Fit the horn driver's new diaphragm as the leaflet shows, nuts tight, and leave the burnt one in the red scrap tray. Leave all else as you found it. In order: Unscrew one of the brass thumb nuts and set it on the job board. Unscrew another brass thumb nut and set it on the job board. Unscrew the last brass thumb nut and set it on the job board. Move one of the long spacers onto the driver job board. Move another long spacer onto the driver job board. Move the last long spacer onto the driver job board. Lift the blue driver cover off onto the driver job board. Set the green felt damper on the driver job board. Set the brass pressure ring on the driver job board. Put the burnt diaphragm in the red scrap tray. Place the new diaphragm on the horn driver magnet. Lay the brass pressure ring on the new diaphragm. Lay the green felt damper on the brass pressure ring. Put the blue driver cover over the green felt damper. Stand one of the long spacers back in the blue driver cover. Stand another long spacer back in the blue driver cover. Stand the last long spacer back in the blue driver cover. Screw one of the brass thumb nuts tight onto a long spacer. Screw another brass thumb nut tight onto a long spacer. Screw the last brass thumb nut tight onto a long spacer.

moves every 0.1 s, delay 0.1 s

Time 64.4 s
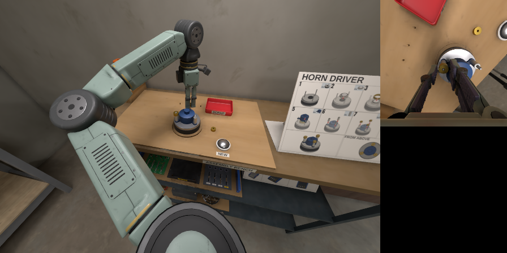C545 R500580369500600500510500401028e441547306

R500500500500555500500e500498499
R500501500500553500500
R500500500500553500500e500498499
R500500500500554500500e500498499
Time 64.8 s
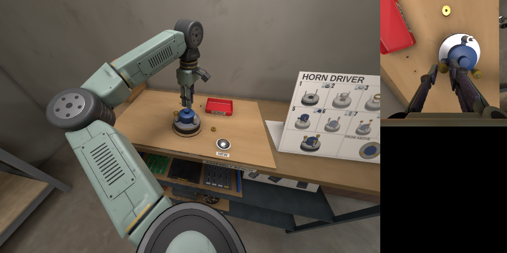C545 R500580369500600500434500425028e441547306

R500499500500553500500e500503501
R501500500500554500500e500500500
R500501500500553500500
R500500500500543500500
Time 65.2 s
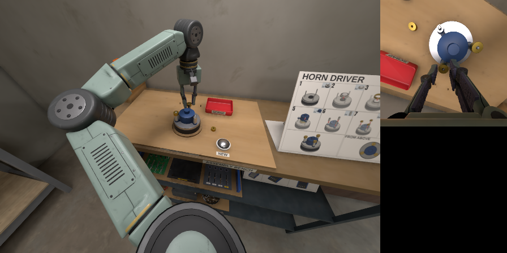C545 R500580369500600500401500487028e441547306

R500500500500532500500
R500500500500518500500
hold
hold
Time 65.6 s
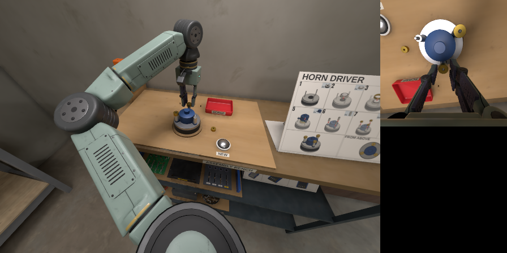C545 R500580369501600500407500536028e441551308

R500500500500500501484
hold
hold
hold
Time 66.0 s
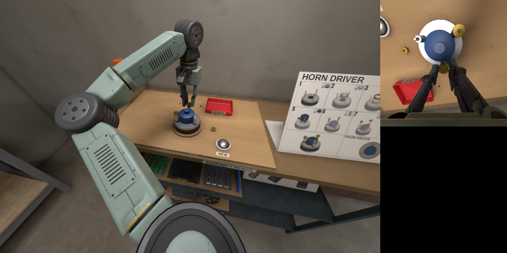C545 R500580369500600500407500537021e441551308

hold
hold
hold
hold
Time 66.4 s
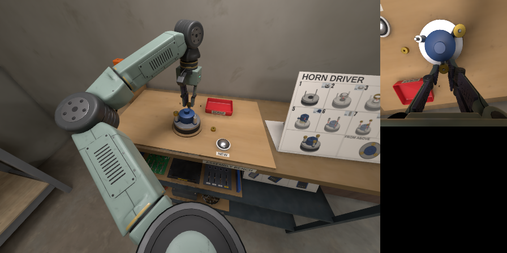C545 R500580369500600500407500536020e441551308

R499500500500487500500
R499500500500473500500
R499500500500461500500e500487493
R499500500500451500500
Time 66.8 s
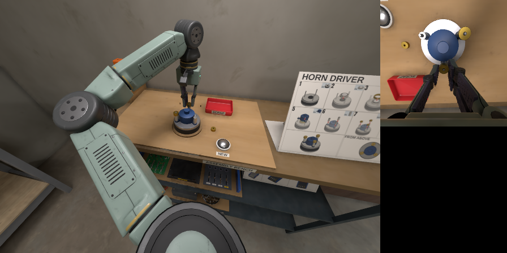C545 R500580369500600500402500518020e441549307

R499500500500446500500
R499500500500445500500
R499500500500446500500
R499500500500446500500
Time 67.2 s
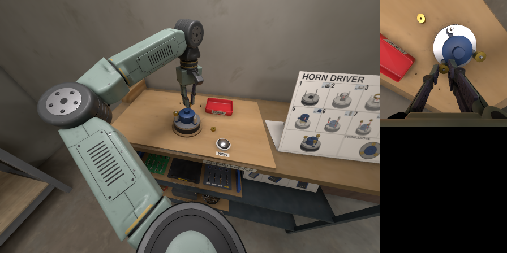C545 R500579369500600500423500436020e442541303

R499500500500445500500e501491495
R499500500500445500500e501494497
R499500500500446500500e499501500
R499500500500446500500
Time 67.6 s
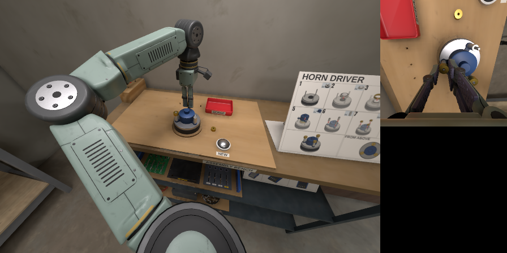C545 R500580369500600500495500400020e443538302

R499500500500447500500e499501500
R499500500500445500500e500500500
R499500500500446500500e499503501
R499500499500446500500e500499499
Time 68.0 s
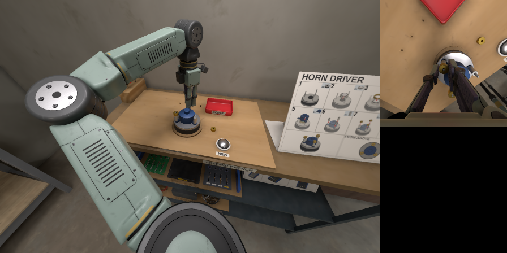C545 R500580369500600500561500421020e443538302

R499500500500447500500e500502501
R499500500500447500500e500499500
R500500500500446500500e500501501
R500500499500445501500e500499499
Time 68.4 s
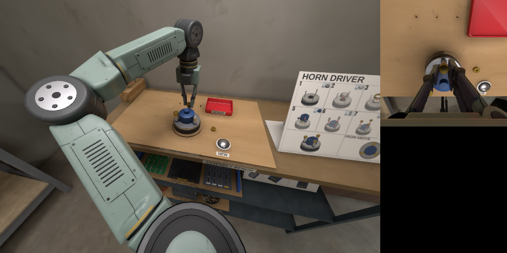C545 R499580369500600500600500501020e442539302

R500500500500447500500e500502501
R500500500500446500500e500499500
R500500500500446500500e500501501
R500499500500447500500e501498500
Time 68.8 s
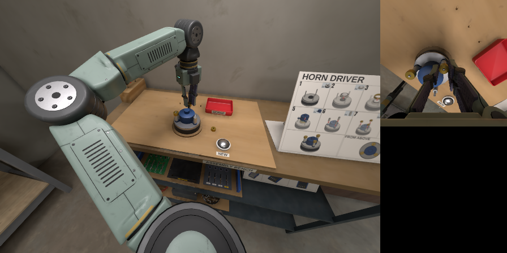C545 R500580369500600500568500573020e442539302

R500499500500446500500e501502502
R500499500500447500500
R500499500500457500500e503492497
R500500500500468500514
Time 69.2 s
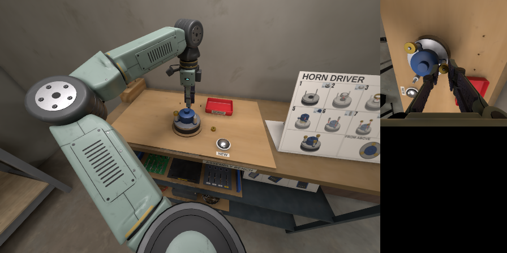C545 R500579369500600500496500600020e443537301

R499500500500483500507
R499500500500494500500
R500500500
R501500500500502500500
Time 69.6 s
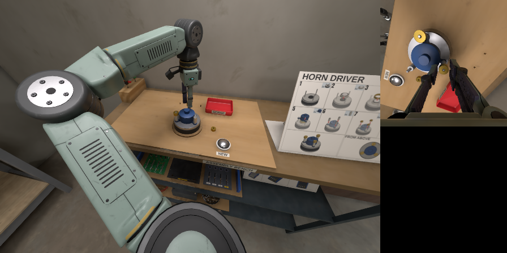C545 R499579369500600500473500596028e443536300

R501500500500513500500
R500500500500526500500
R500500500500539500500
R500500500500549500500
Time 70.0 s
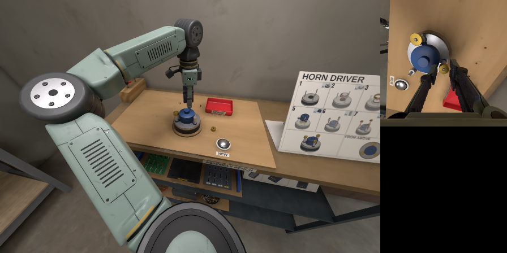C545 R499579369500600500493500600027e443537301

R500500500500552501500
R500500500500554501500
R500500500500553500500
R500500500500554500500
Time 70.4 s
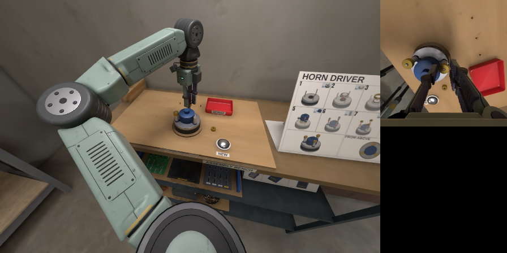C545 R499579369500600500572500570027e441545305

R500500500500554500500e500504503
R500500501500554500500
R500500500500554500500e501497499
R500501500500553500500
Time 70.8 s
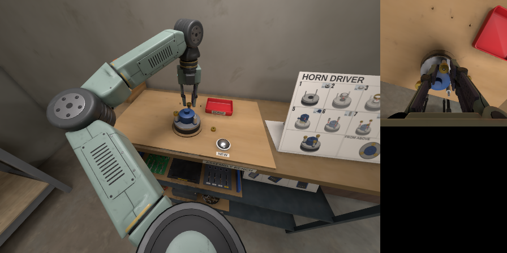C545 R500579369500600500600500495028e441547306

R500500500500553500500e500498499
R500500500500554500500e500497499
R500500500500554500500e500500500
R500500500500555500500e500499499
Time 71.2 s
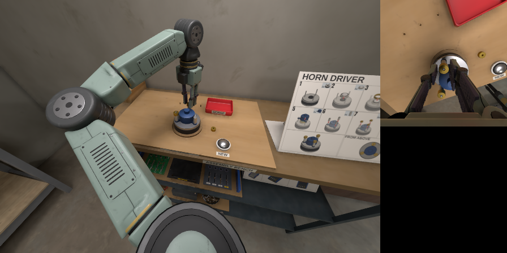C545 R500579369500600500573500432027e441547306

R500500500500554500500
R500500500500553500500e500501501
R500500500500554500500e500499500
R500500500500555500500e499502500
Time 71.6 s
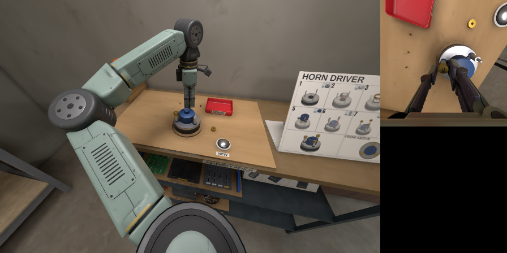C545 R500579369500600500489500401027e441547306

R500500500500554500500e500498499
R500500500500554500500
R500499500500554500500e500498499
R500501500500555500500e501498500
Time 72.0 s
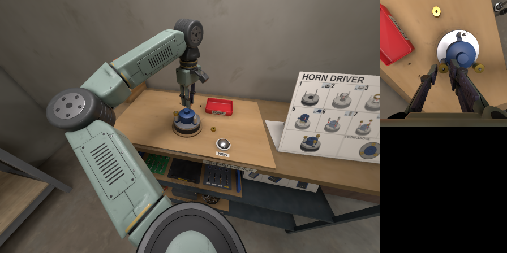C545 R500579369500600500420500440027e441547306

R500500500500554500500e500498499
R500500500500553500500e501498500
R500500500500543500500
R500500500500532500500
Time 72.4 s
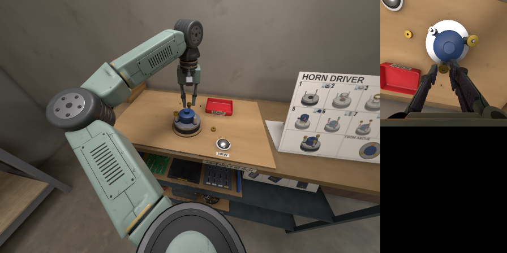C545 R500579369500600500400500506027e441547306

R500500500500517500500
R500500500500506500500
hold
R500500500500500500484
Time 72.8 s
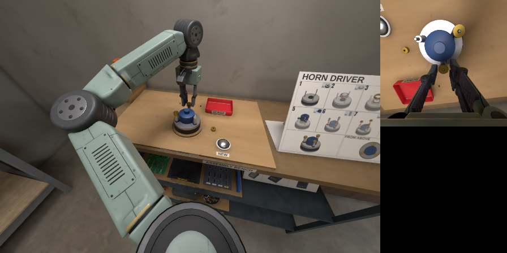C545 R500579369500600500407500537028e441549307

hold
hold
hold
hold
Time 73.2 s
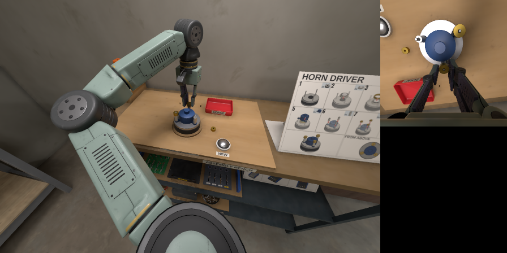C545 R500579369500600500407500537021e441549307

hold
hold
hold
hold
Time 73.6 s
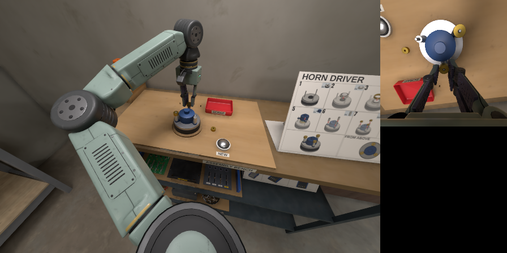C545 R500579369501600500407501536020e441549307

hold
R499500501500487501500
R499500501500473501500
R499500501500460500500
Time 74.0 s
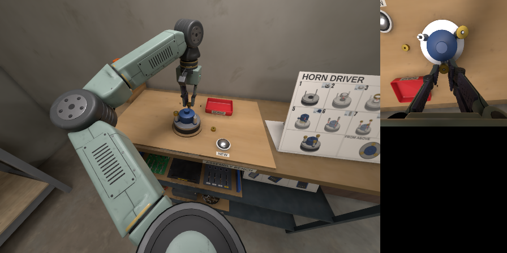C545 R500579369500600500402500518020e441547306

R499500500500450500500
R499500500500447501500e502481490
R499500500500445500500
R499499500500444500500
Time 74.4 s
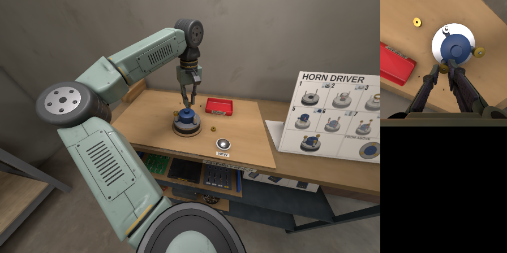C545 R500579369501600500417501444020e442540303

R499499500500445501500e502493497
R499499500500445501500
R499499500500446500500e500500500
R499499500500446500500e499500500
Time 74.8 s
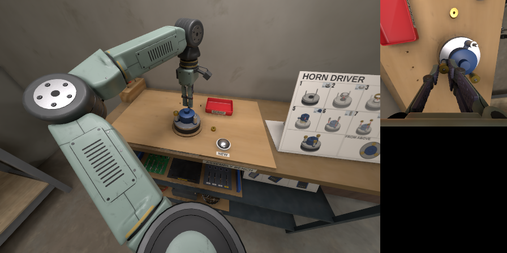C545 R500579369500600500484500401020e442538302

R499499499500446500500e499503502
R499499499500445500500
R500499499499447500500e501501501
R500499499500446500500e500500500
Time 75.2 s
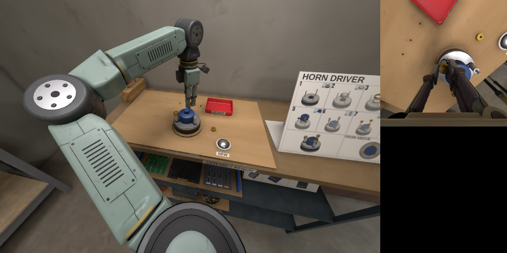C545 R500579369500600500561500421020e442538302

R500499499500446500500e500502501
R500499499500445500500e501498500
R500499500500446500500e500501501
R500498500500446500500e501498500
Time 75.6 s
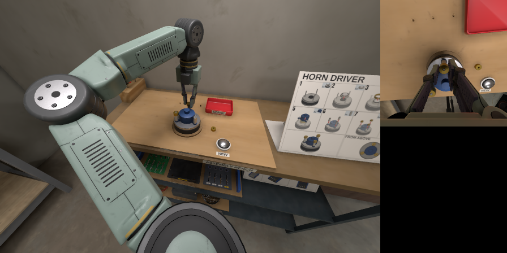C545 R499579369500600500600500491020e443538302

R500498500500447500500e500502501
R500498500500445500500
R500498500500445500500e501498499
R500498500500446500500e500500500
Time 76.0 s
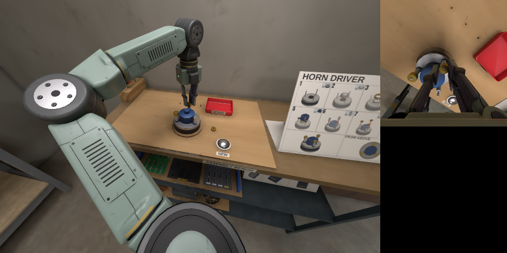C545 R499579369500600500575500566020e443538302

R500499500500446500500e500501501
R500500500500447500500e500499500
R500500500500449500500e500501501
R500500501500457500500e499503501
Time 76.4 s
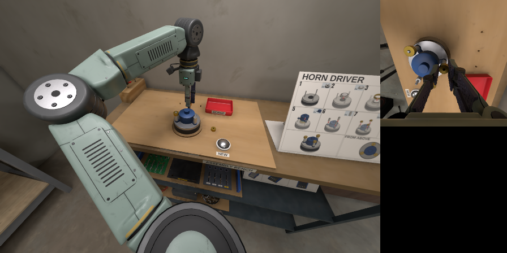C545 R499579369500600500504500600020e443538302

R500500501500467500500
R500500500500481500500
hold
hold
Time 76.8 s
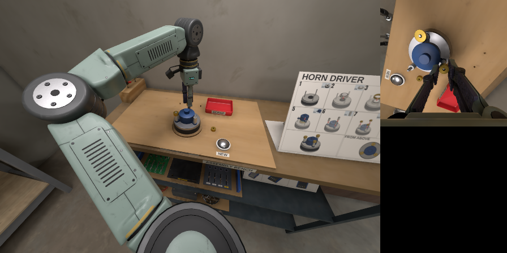C545 R499579369500600500473500596020e443537301

R501490502500503500500
R502482505500508500500
R505485513501521500500
R507493519501536500500
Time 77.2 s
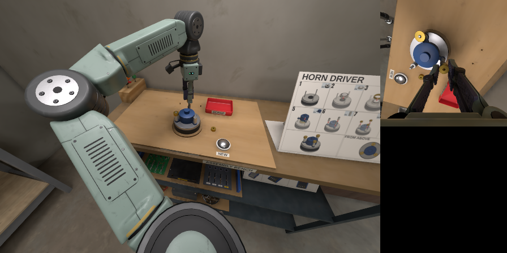C545 R500573372500600500489500599020e446537304

R507500520500543500500
R507504518500544500500
R507509517501546500500e509518518
R506512515501546500500e507519515
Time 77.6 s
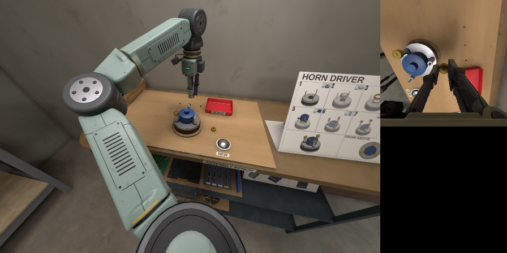C545 R503574379500600499545500589020e450541310

R504516512501546500500
R503517509501545500500
R503519507501545500500e500512506
R503520506500546500500e499505501
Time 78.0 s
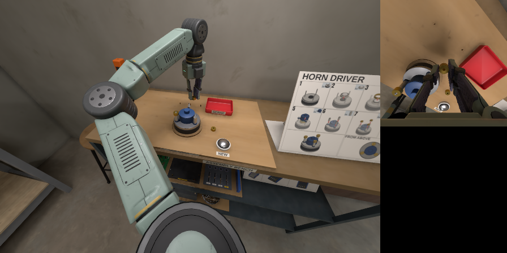C545 R505581384501600500592500540020e452548316

R502520504500546500500
R501519503500546500500
R501520503500546499500e497505500
R501521502500544499500e497505500
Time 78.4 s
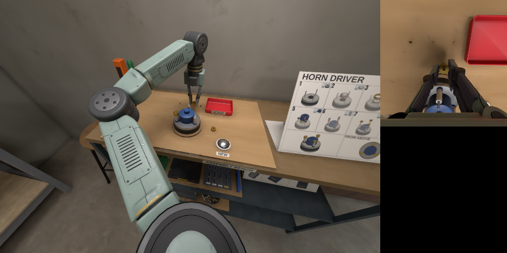C545 R506592386500600499593499463020e452553317

R500521501501536500500e496510501
R500522501501528500500
R500517501500516500500
R500511500
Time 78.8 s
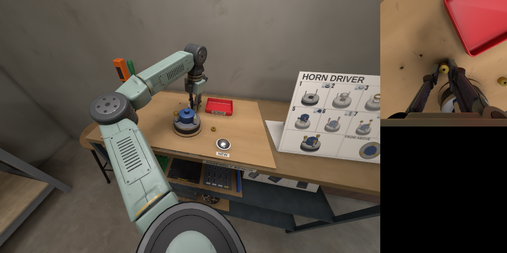C545 R506600386500600500570500428020e450557318

R501504500
R500502500500500500515
R500502500500500500512
hold
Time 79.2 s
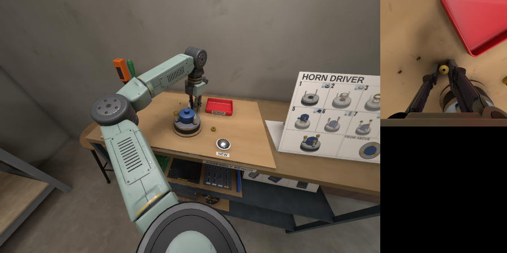C545 R506602386500600500569500428028e450558318

hold
hold
hold
R500488500500502500500
R500476500500506500500
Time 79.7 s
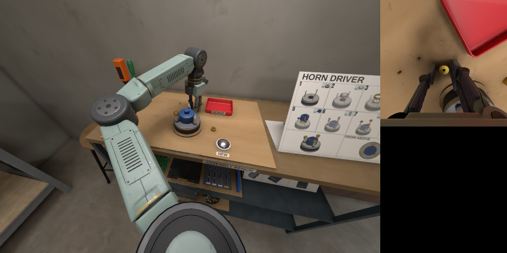C545 R506601386500600500569500428033e450558318

R499469499500519500500
R498468498499533500500
R498470496499541500500e506481497
R497473495500543500500e503480494
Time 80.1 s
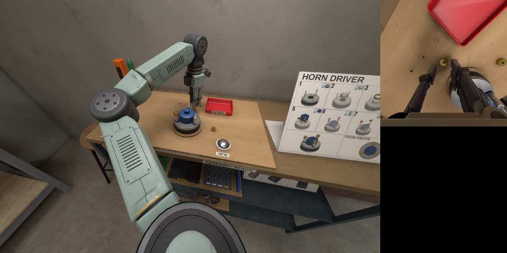C545 R506589386500600499546499411033e452553318

R495474492500544500500
R493476489500544500500
R491480485500544500500
R488484481500544500500e487490485
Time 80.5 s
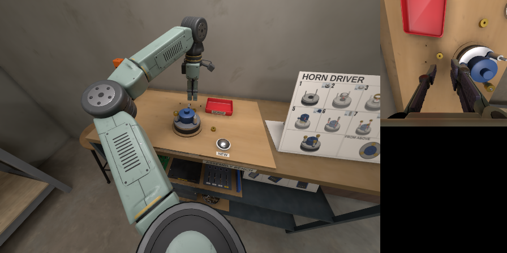C545 R503576381500600500474500404033e451547314

R486491478500543500500e483492482
R485496476499543500500e481500484
R485499477499543500500e481498481
R485500476499544500500e481500481
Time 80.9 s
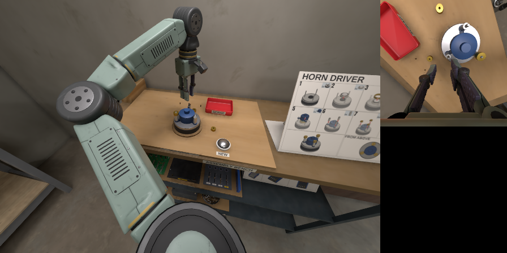C545 R497573372500600500420500441033e442545305

R485499476500543500500e482499480
R485500477500542500500e483500480
R484501476499539500500e483505482
R485502476499533500500e484500478
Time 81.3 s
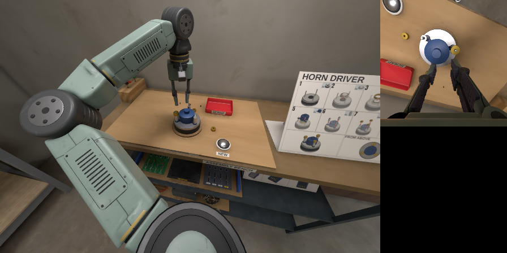C545 R490573361500600501400500501033e434545297

R488504481499521500500e487497480
R493505488499508501500
R498505496500502500500
hold
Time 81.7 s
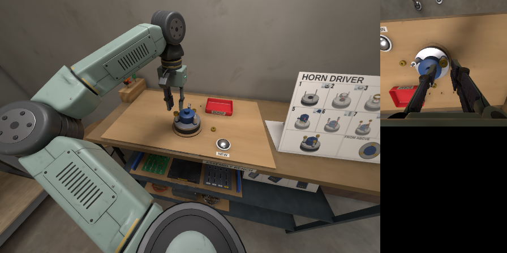C545 R486575354499600500404499527033e430545291

hold
hold
hold
R499508499499504500500
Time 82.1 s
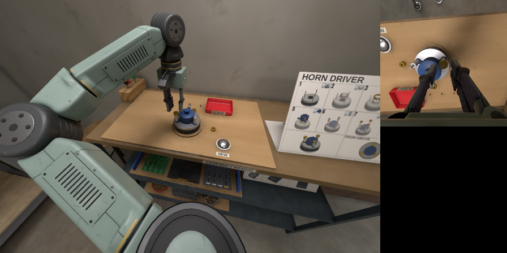C545 R486575354500600501404500527033e430546291

R499515499499508500500
R500514499499506500500
R500509500500502500500
R500504500
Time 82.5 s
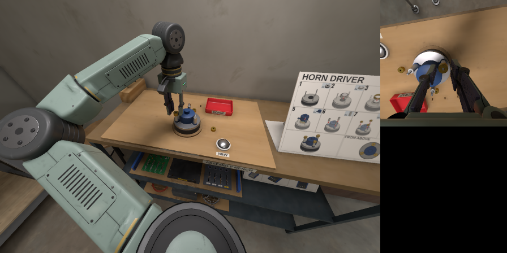C545 R486580354500600500406500535033e429549291

hold
hold
R500500500500500500479
hold
hold
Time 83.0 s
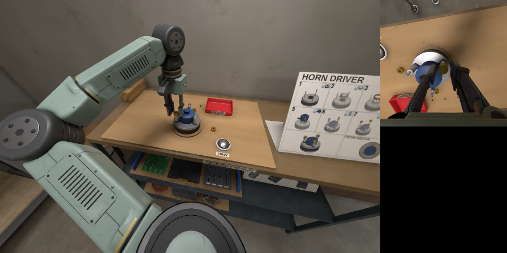C545 R486581354500600500406500535027e429550291

hold
hold
hold
hold
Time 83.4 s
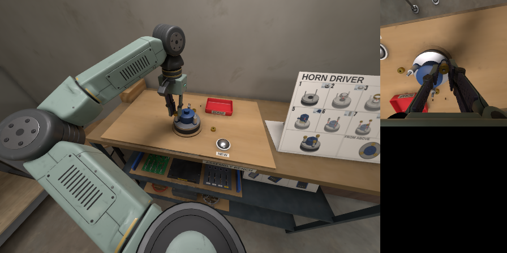C545 R486581353500600500406500535021e428550291

hold
hold
hold
R499500500500488500500
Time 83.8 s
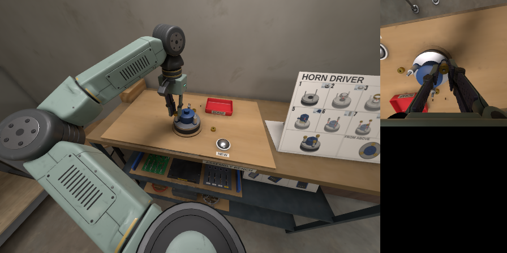C545 R486581353500600500406500535020e428550291

R499500500500473500500
R499499500500460500500
R498499500500451500500e504478488
R498499500500446500500
